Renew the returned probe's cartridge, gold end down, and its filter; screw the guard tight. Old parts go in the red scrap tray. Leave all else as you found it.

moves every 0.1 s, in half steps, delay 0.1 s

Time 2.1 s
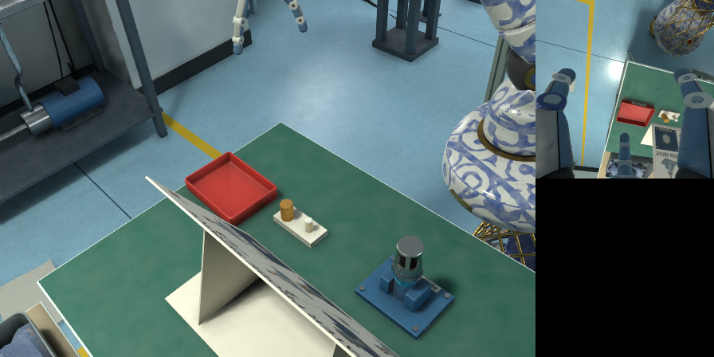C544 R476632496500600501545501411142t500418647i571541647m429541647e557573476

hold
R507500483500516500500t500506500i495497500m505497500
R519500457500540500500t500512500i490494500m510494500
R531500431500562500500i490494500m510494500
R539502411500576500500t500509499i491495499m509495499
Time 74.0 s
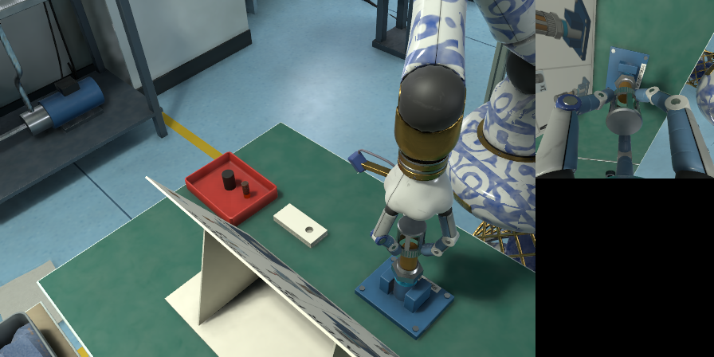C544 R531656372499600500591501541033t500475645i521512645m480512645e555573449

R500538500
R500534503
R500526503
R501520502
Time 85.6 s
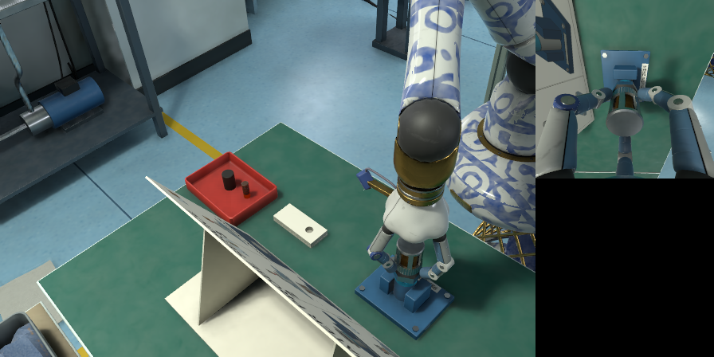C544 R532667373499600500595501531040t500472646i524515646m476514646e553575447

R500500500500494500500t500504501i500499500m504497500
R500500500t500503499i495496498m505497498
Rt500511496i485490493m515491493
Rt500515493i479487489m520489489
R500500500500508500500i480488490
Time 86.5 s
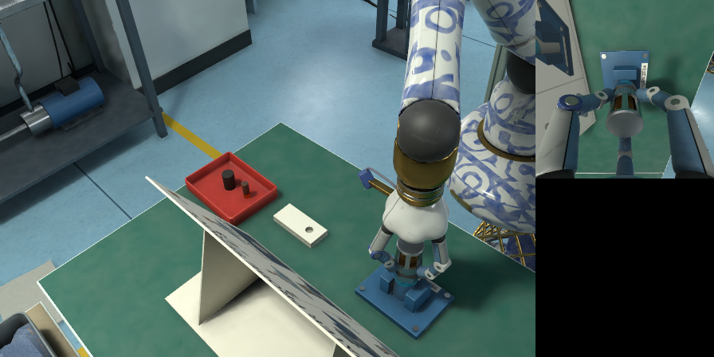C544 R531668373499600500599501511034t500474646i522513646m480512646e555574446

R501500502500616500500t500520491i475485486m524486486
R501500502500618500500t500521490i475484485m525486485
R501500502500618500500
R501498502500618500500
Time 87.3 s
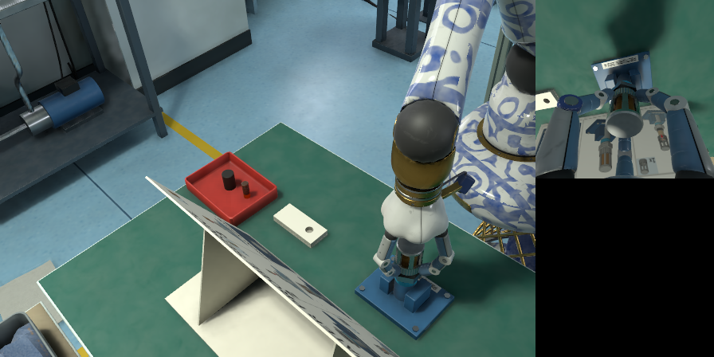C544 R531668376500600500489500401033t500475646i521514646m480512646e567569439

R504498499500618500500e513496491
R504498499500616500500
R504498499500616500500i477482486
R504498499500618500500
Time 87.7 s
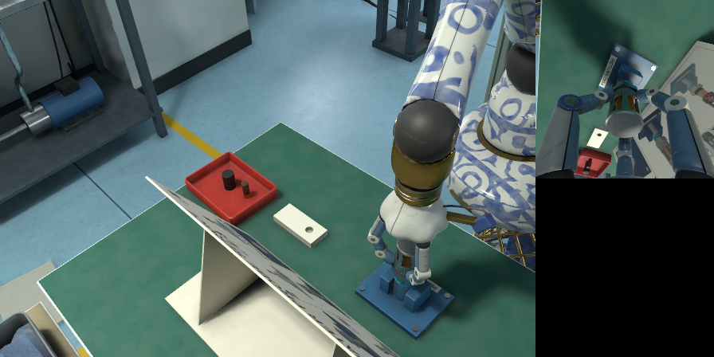C544 R533668376500600500416501446033t500475646i521514646m480512646e570568436

R503498497500616500500
R503498497500616500500
R503498497500618500500
R502498496498618501500
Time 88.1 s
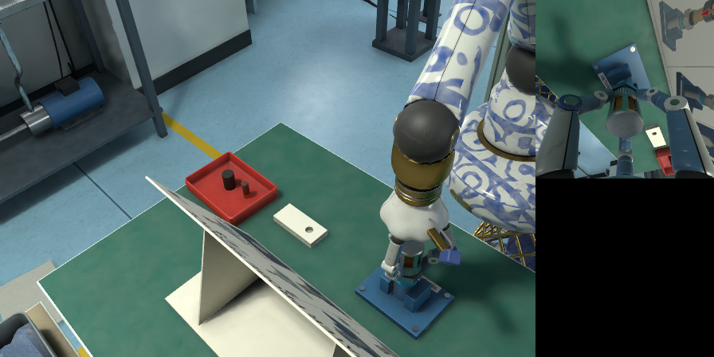C544 R534668375501600500405501532033t500475646i521514646m480512646e574567433

R502498496498616501500
R502498496500618500500
R502498496500610500500
R500498497500596500500t500515493i481486490m519488490
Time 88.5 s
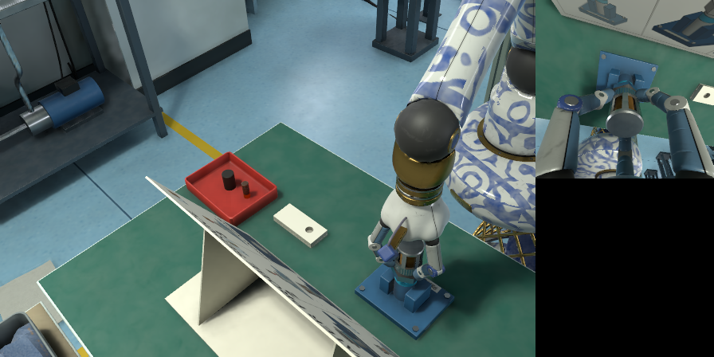C544 R534668374500600499466501594033t500475646i521514646m480513646e577567431

R500498497500554500500t500505498i493495497m507496497
R500500497500508500500t500499500i500501500m499500500
R500500497500456500500t500499500i501500500m499500500
R499500498500416500500t500498500i501500500m499500500
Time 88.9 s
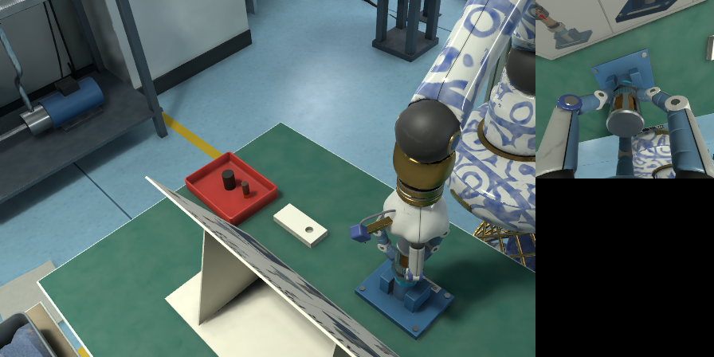C544 R534668373500600499509501600036t500474646i522515647m479513646e579567429

R499500498500394500500t500497500i502499500m499501500
R500500500500388500500t500497500i502500499m498502499
R500500500500386500500i503501499e480502517
R500500500500384500500i502501500m499502499
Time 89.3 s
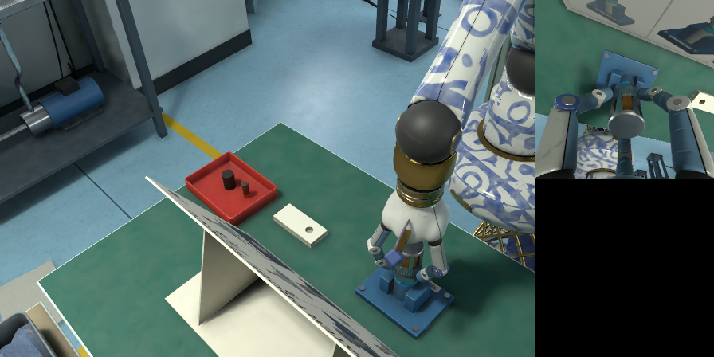C544 R534668374500600500439500579041t500471646i524516647m476514647e577567431

R498500501500382500500m500501500
R500500500500384500500
R500500500502384499500t500499500m498500500
R500498500502384499500m498500501
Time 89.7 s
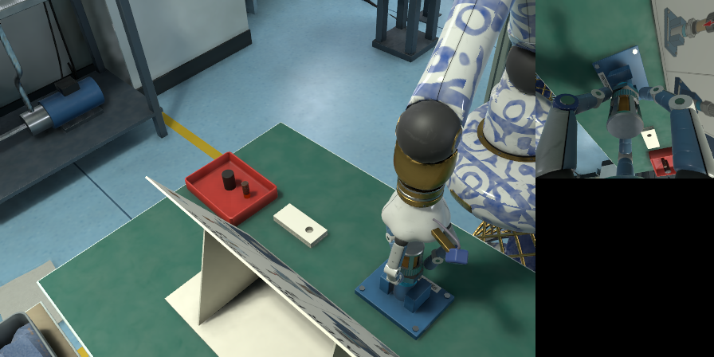C544 R534668375500600500400500503044t500471646i526517646m475516646e573568434

R500498500499384498500t500499501i501499500
R500500500499384498500t500499501
R500500500500386500500m499500500
R500500500500384500500t500499500
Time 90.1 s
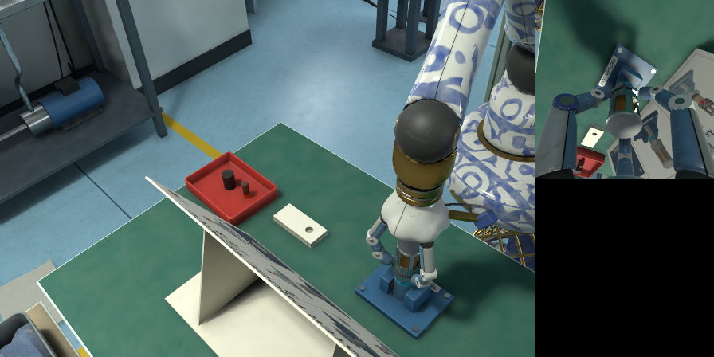C544 R533668376501600500435501424046t500469647i527516647m473516647e569568437

R501500502500382500500
R501500502500384500500
R500500500500384500500e473510518
R500500500500386500500
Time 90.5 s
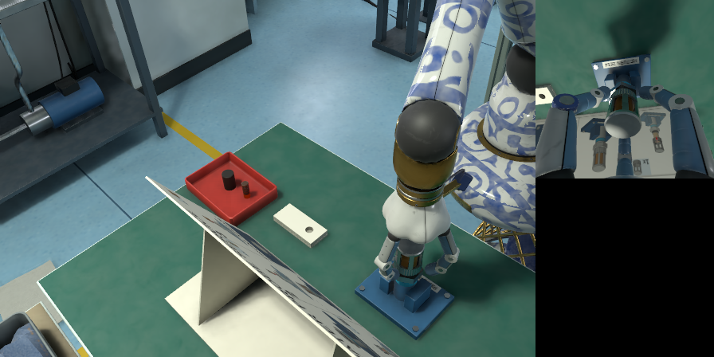C544 R531668375500600500519500402047t500468647i527516647m473516647e565569440

R500500500500386500500
R500500500500384500500
R498500501500382500500
R498500501500386500500
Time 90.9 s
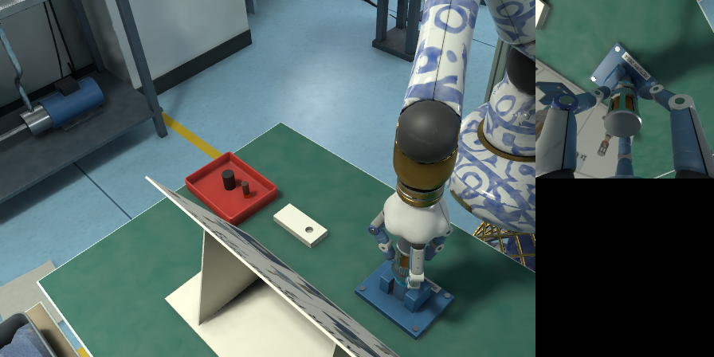C544 R531668374500600500588501452047t500468647i527516647m473516647e559572443

R500500500500392500500
R500500500500404500500t500503500i498499500m502499500e469518519
R500500500500440500500t500505500i496498500m504498500
R500500500500478500500
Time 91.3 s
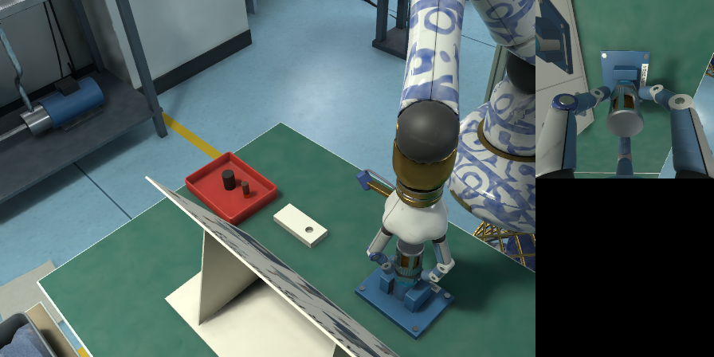C544 R532668373500600500595500531047t500469647i527516647m473516647e553575447

R502500499500494500500t500505500i496498500m504498500
Rt500505500i496497500m504497500
Rt500499500i500499500m504497500
Rt500504498i495497498m504497498
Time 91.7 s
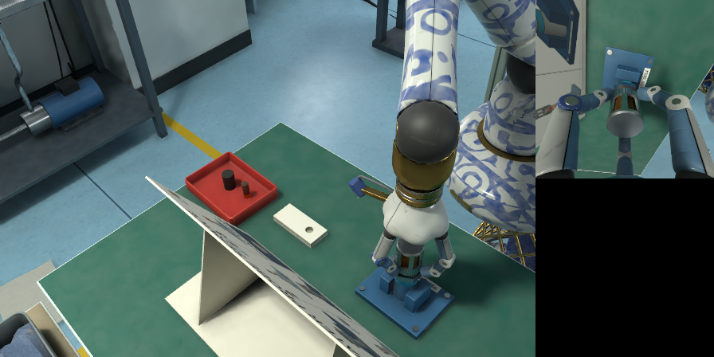C544 R532668373500600500591500541038t500474647i524514647m477513647e552576448

R501500502500508500500t500512495i485491493m513493494
R498500501500542500500t500518493i479488490m518490491
R500500500500580500500
R501498502500604500500t500517493i480489490m518489490
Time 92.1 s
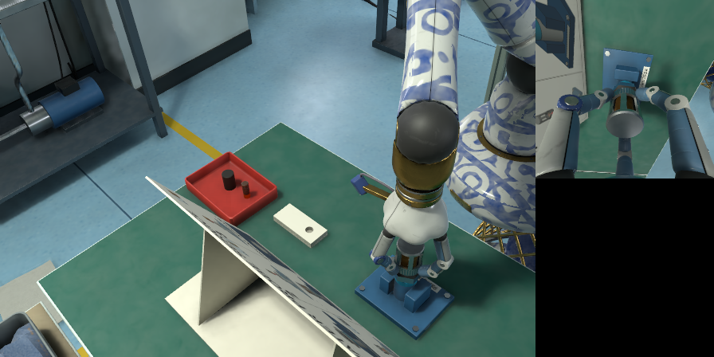C544 R531668373500600500596500528034t500475646i522513646m479512646e553575447

R501498502500614500500t500518492i477488488m520487489
R501498502500616500500t500521491i475487486m522486487
R503498500500618500500t500522490i474486485m523485486
R503498500500618500500
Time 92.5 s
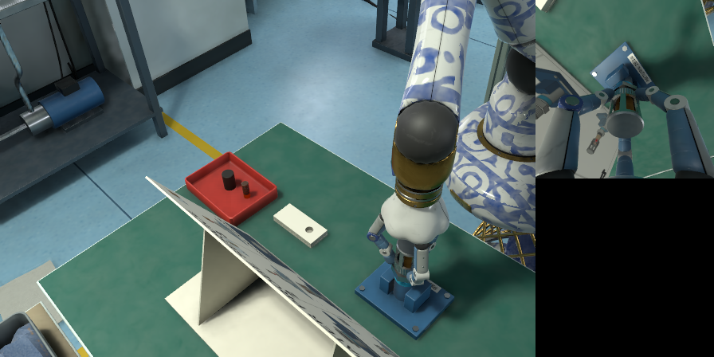C544 R530668374500600500585501448033t500475646i522512646m480512646e560572443

R503498500500618500500m524486486
R503498500500618500500
R503498500500618500500
R504498499500616500500
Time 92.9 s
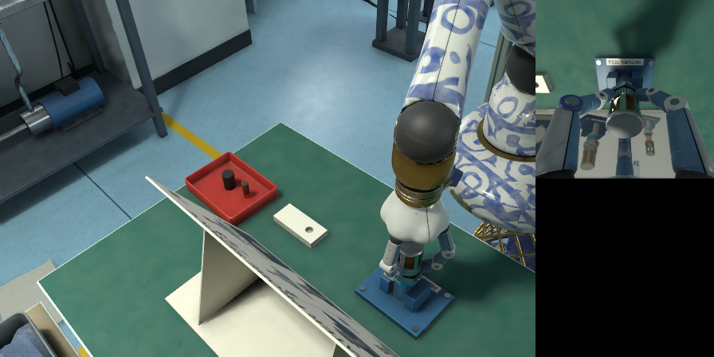C544 R531668376500600501511501401033t500475646i522512646m479512646e566569439

R504496499500618500500
R503496500500618500500
R502496499500618500500e512498492
R502496499500616500500
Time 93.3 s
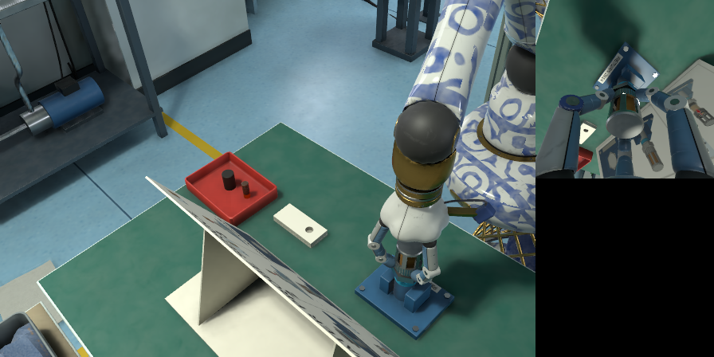C544 R532668376500600501430501429033t500476646i521513646m479512646e570568436

R502498499498618501500
R503498497498618501500
R502498496500618500500
R500498497500616500500
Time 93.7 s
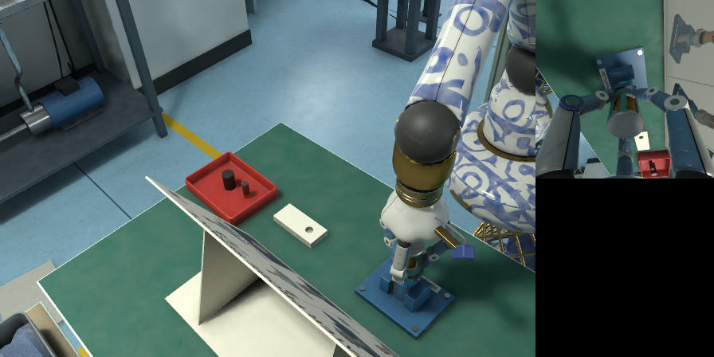C544 R534668375500600500401500511033t500476646i521513646m479512646e573568434

R502498499498616501500t500520490m524484485
R502498499498616501500
R502496499500618500500
R502496499500610500500
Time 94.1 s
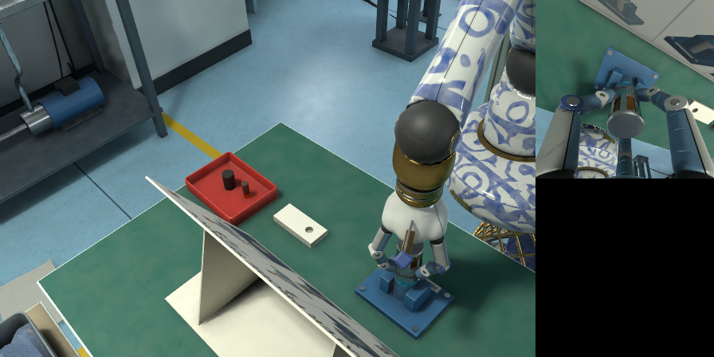C544 R534668374500600499446501584033t500476646i521513646m479512646e577567431

R502496499500594500500t500515493i480488490m519488490
R502496499500556500500t500505498i493496497m507496497
R500498500500510500500t500499500i500501500m499500500
R500498500500458500500t500499500i500501500
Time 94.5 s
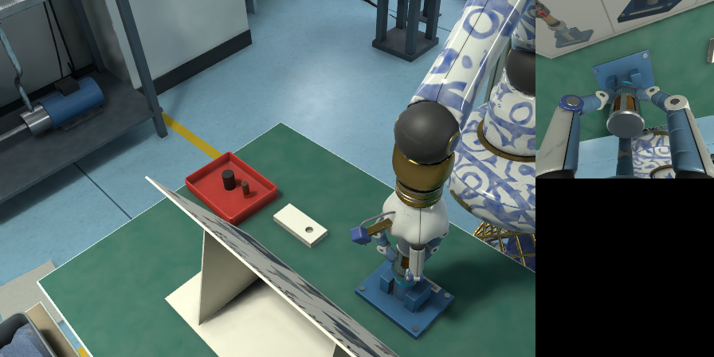C544 R534668373500600499510501600034t500476646i523513646m480513646e579567429

R500498500500418500500t500498500i501501500m498500500
R500500500500394500500t500498500m499501500
R500500500500386500500t500496500i504500500m496503500
R500500500500382500500t500496500
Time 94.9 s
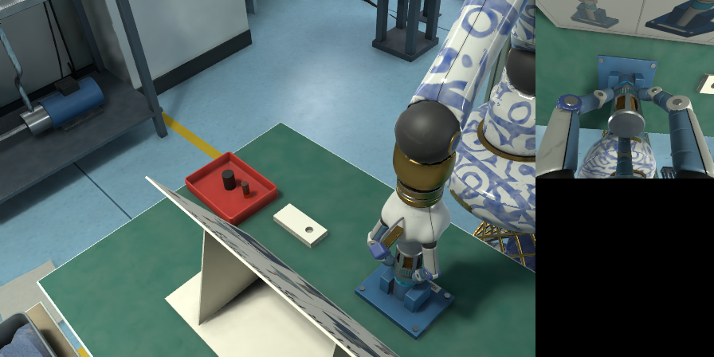C544 R534668373500600499459501591039t500473646i524515647m476513647e577567431

R498500501500382500500e480500517
R500500500500384500500t500498500
R500500500500384500500
R500500500500386500500
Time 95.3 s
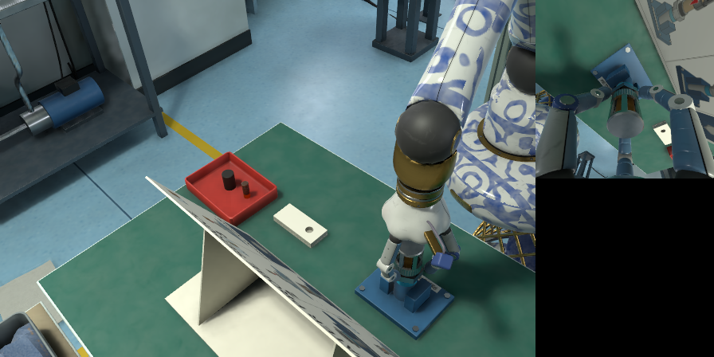C544 R534668375500600500403500524046t500469646i527516647m473516647e573567434

R500500500502384499500
R500500500502384499500
R500500500499384498500
R500498500499382498500
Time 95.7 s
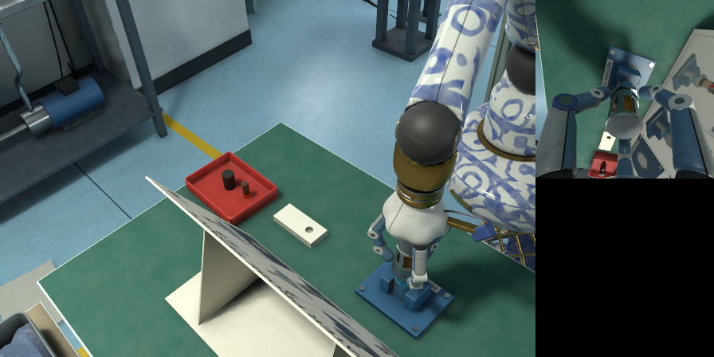C544 R533668376500600501419501441047t500469646i527516647m473516647e570568436

R500498500500384500500
R500500500500386500500
R501500502500384500500e475508517
R500500500500384500500
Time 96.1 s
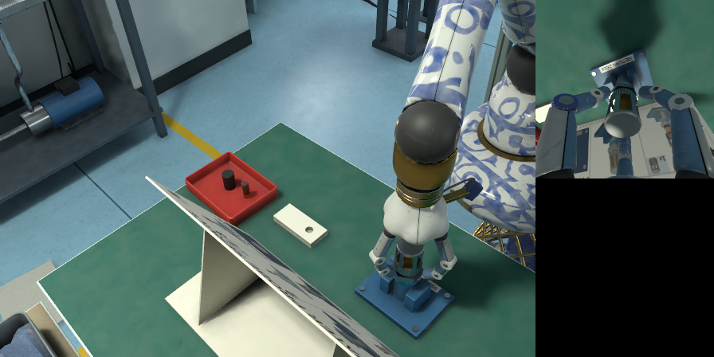C544 R532668375500600500496500400047t500469646i527516647m473516647e566569439

R500500500500386500500
R500500500500382500500
R498500501500382500500
R500500500500384500500
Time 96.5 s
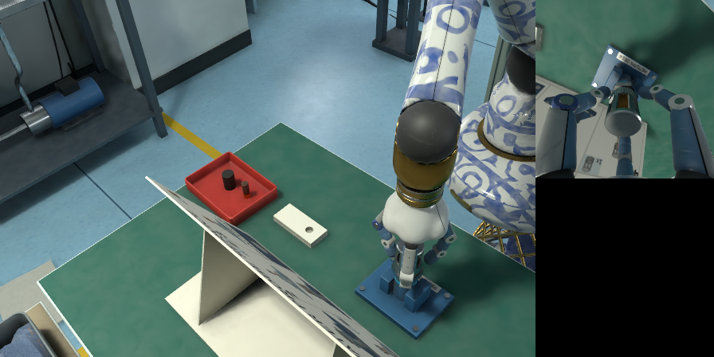C544 R531668374500600500575501434047t500469646i527516647m473516647e561571442

R500500500500384500500
R500500500500392500500e467518520
R500500500500404500500t500502500i497498500m502498500
R500500500500440500500t500505500i495497500m504497500
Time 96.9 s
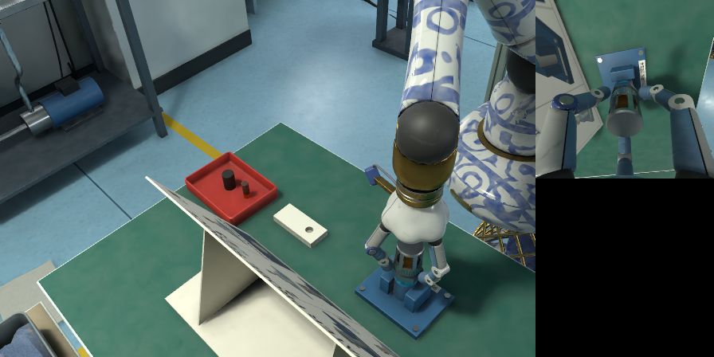C544 R531668373499600500599501515047t500469646i527516647m473516647e554574446

R500500500500476500500
Rt500505500i495497500m504498500
Rt500505500i499500500m504498500
Rt500500501i498499499m502499500
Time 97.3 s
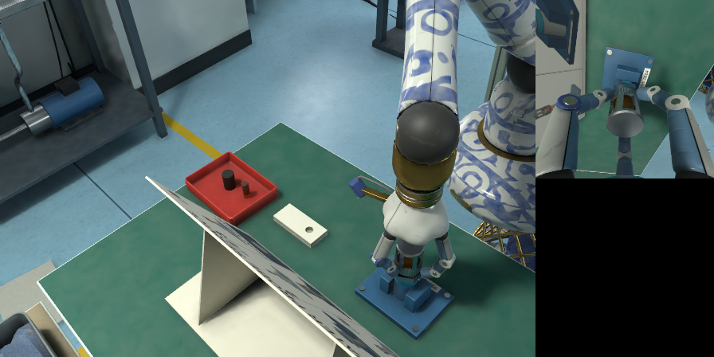C544 R532668373500600500591500541038t500473646i524514647m477513647e552576447

Rt500506498i490494496m508496497
R501500502500506500500t500512495i482489492m514492493
R500500500500536500500t500518491i475485487m522487488
R500500500500572500500i476486487
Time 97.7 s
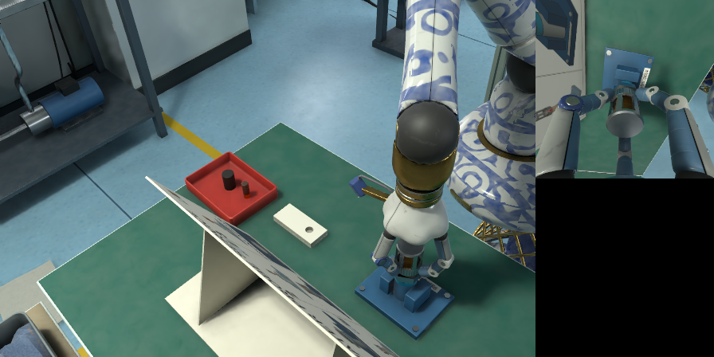C544 R531668373499600500593501536034t500475647i522513647m479512646e552576447

R502500499500594500500t500517492m521488488
R502500499500604500500t500520491i473485484m524486486
R500498500500606500500t500523488i471483481m526485483
R501498502500606500500t500525487i468482479m529483481
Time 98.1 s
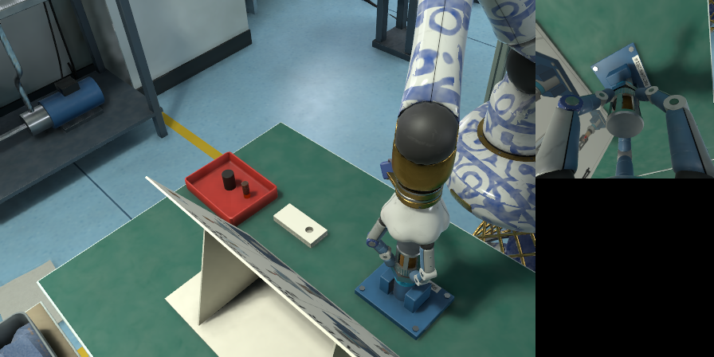C544 R531668374500600500594501466033t500475646i522512646m480511646e557573444

R501498502500608500500
R503498500500606500500m529484481
R503498500500608500500
R503498500500608500500
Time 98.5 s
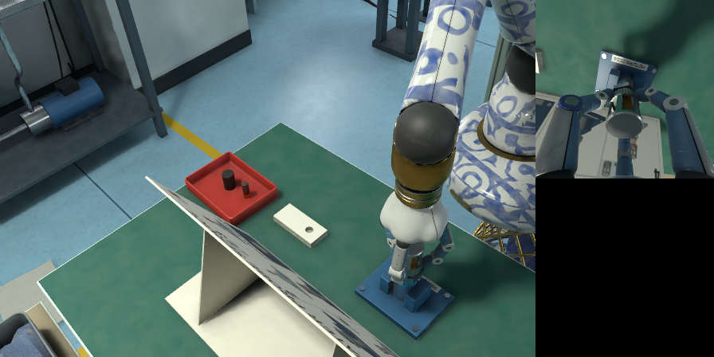C544 R531668375500600501539501408032t500475646i521512646m479511646e563570441

R503498500500608500500
R503498500500608500500
R503498500500608500500e513498491
R503498500500608500500
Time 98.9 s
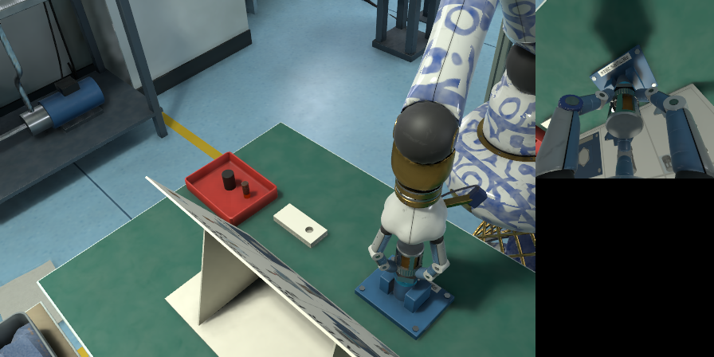C544 R532668376500600500458500409032t500476646i521512646m479511646e568568438

R503498500500606500500
R503498497500606500500
R502498499500606500500
R502498499500604500500
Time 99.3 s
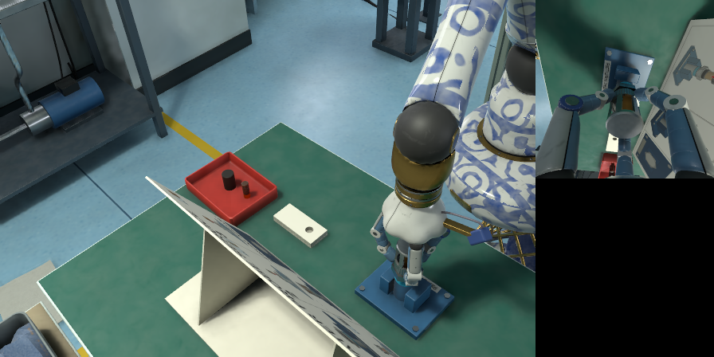C544 R533669376501600500405501469032t500476646i521512646m479511646e571568435

R502498499500590500500
R502498499500572500500
R502498499500556500500
R502498499500548500500
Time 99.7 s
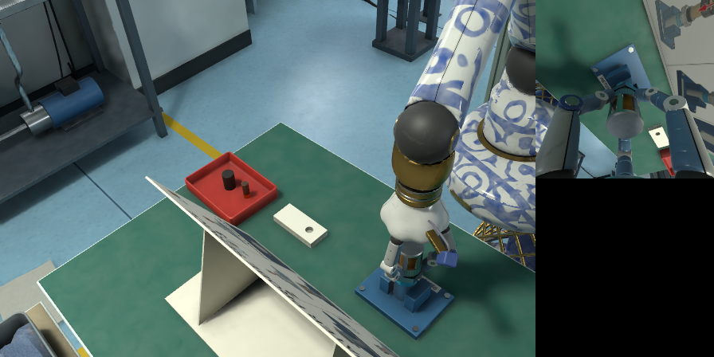C544 R534669375500600500405501531032t500476646i521512646m479511646e574567433

R502498499500544500500
R502498499500542500500
R502498499500542500500
R502498499502544499500
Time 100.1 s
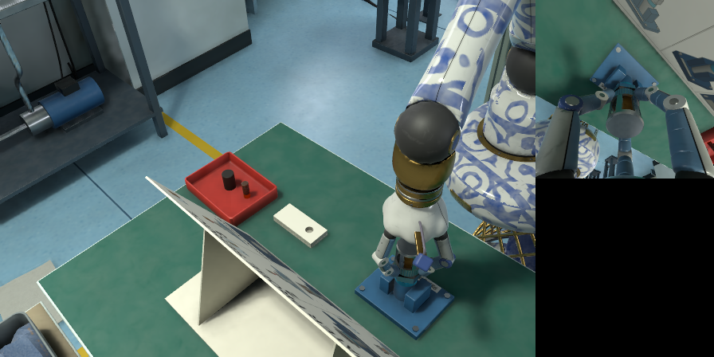C544 R534669374500600499421501561032t500476646i523511646m480512646e575567432

R502498499502544499500
R502498499500544500500i465487479m529482480
R500498500499544498500i464490479m529481480
R499498498500546497500i462492479
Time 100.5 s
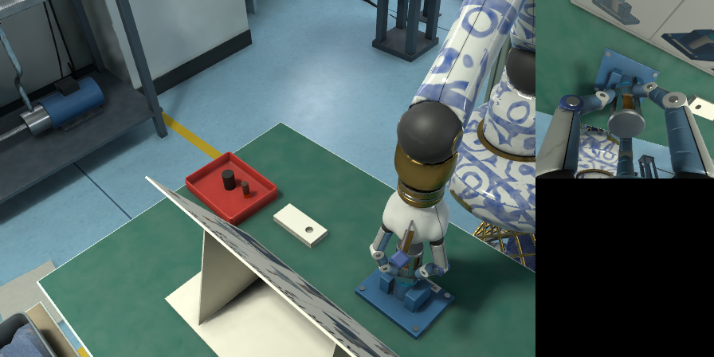C544 R534669374499600499445500584033t500477645i526505646m481514646e577567431

R499498498502544499500i460495479m527478481
R498498501502542499500t500522488i459497478m527477480
R498496501500532497500i460499479
R498498501499522498500
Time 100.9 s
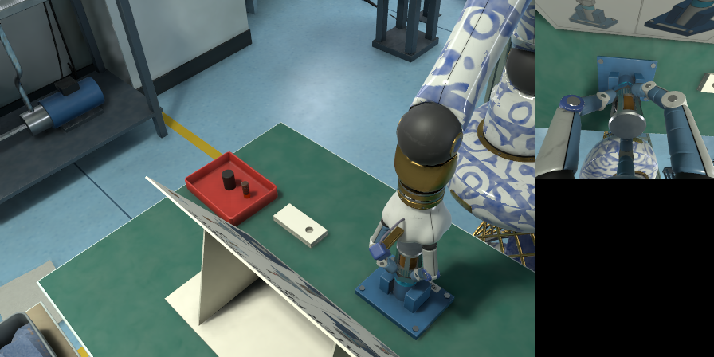C544 R534669373500600500474500596032t500478645i525503645m481515646e578567430

R498498501500518500500i459501480m526475480
R498496501500516500500
R500498503500516500500t501521489i459502480
R500498503500516500500t501521489i458503479m526474479
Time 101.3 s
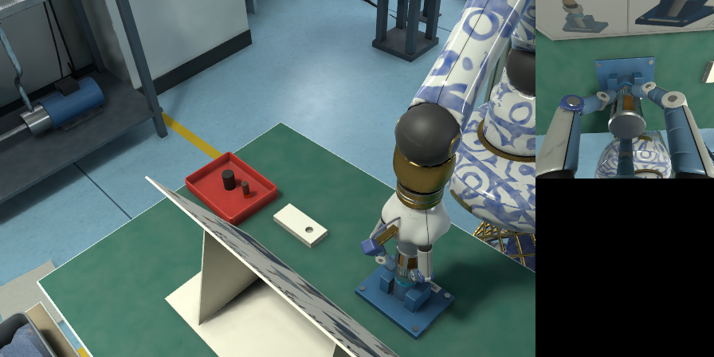C544 R534669373500600500485500599032t500478645i525504645m480515646e578567429

R500500500500496500500
Rt501520489i457505479m525472479
R500498503
Rt501520490i457505479m526472479
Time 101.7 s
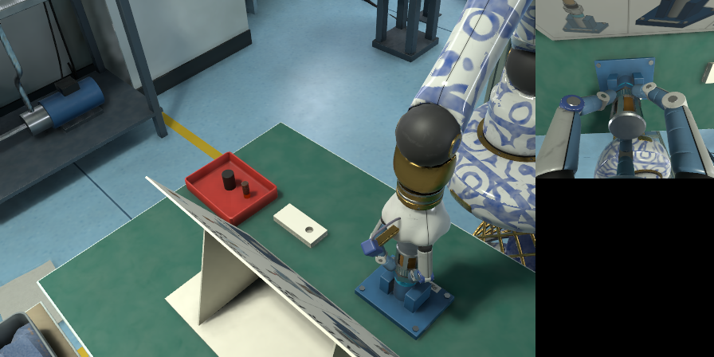C544 R534669373500600500483500599032t500478645i524505645m479515646e578567429

hold
Rt501514493i467501485m520479486
Rt500504498i491499497m506493497
Rt500499500i501500500m500500501
Rt500499500i501501500m499501500
R500500500t500499500i501503500m498501500
Rt500499500i501503500m498501500
Rt500494500i504507500m494502500
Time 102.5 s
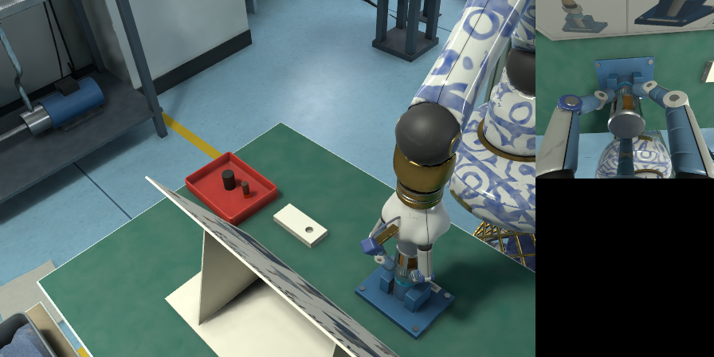C544 R534669373500600500484500599037t500475646i527504646m478516646e578567429

Rt500490501i505510501m493502500
Ri503509501m494501500
Ri501506501
R500494500i499503500m498500500
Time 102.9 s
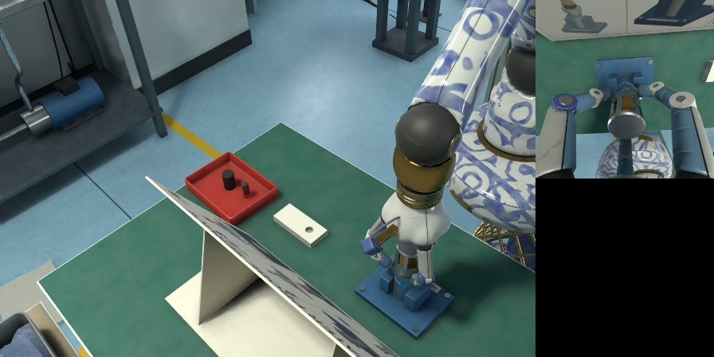C544 R534669373500600500485500599051t500467646i531514646m472518646e578567429

R501470502i499502500
R501446502
R501432502i500501500
R501430502
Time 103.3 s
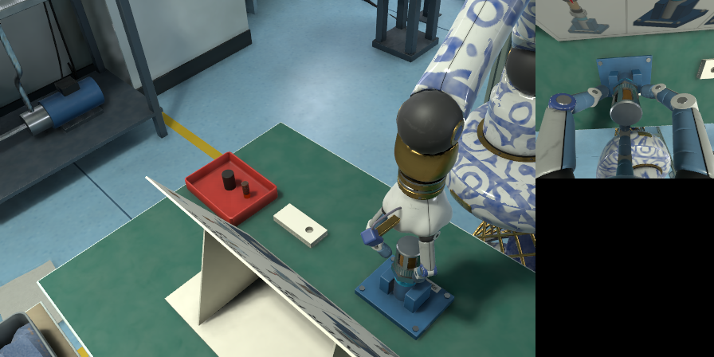C544 R534662373500600499485501599054t500465647i530517647m470518647e580566432

R505430506
R512430514
R528440529
R539454543
